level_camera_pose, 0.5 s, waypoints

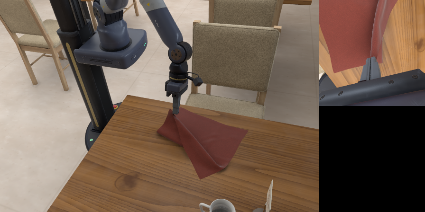R 0 694 726, -13 94 -33, -35 -35 -87, 0. Camera 1528, -6 67 74, 100 9 0
R500673431487594467465465413000

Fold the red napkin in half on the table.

R507689449482587455467451419000
